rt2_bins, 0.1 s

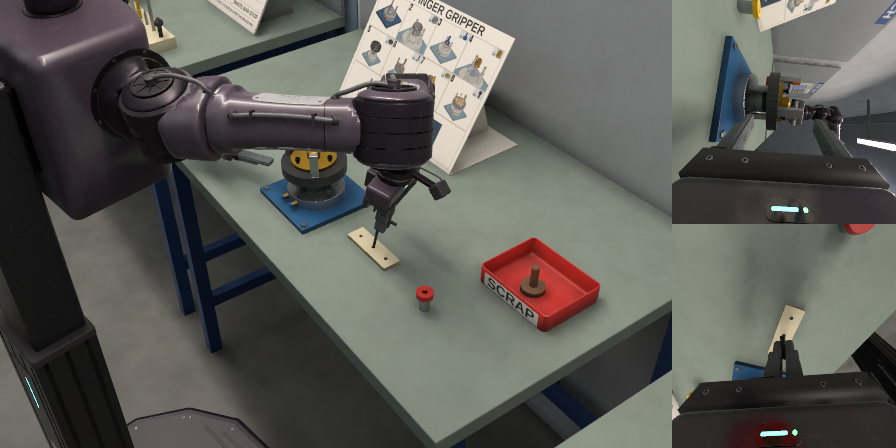R 432 -261 76, -3 22 -98, -97 -25 -3, 5. L 427 67 106, 34 -94 -1, 0 -1 100, 86. Base. Camera -347 -1036 963, 51 59 -63, 73 -68 -4

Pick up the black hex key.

0 128 128 128 128 128 128 255 128 128 128 128 128 128 56 128 128 128
